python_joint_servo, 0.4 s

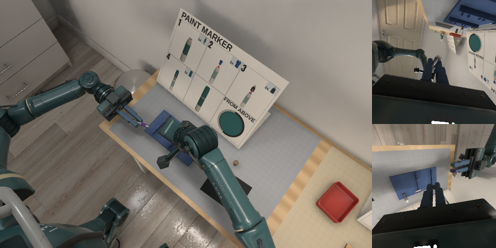R joints 87 23 -77 93 -82 68 -121, 468 60 170, 3 58 -81, -18 80 57, 8. L joints 35 58 -39 93 148 -67 93, 448 178 131, 0 -100 -9, 100 0 0, 10. Torso joints 254. Base. Camera 286 -167 898, 31 26 -91, 65 -76 0
right.servo_j([1.512, 0.394, -1.337, 1.630, -1.431, 1.191, -2.107])
right.gripper.move(0.008)
left.servo_j([0.603, 1.004, -0.684, 1.624, 2.575, -1.177, 1.632])
left.gripper.move(0.010)
torso.move(0.254)
base.move(0.000, 0.000, 0.000)

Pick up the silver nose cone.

right.servo_j([1.434, 0.431, -1.239, 1.715, -1.404, 1.067, -2.330])
right.gripper.move(0.000)
left.gripper.move(0.000)
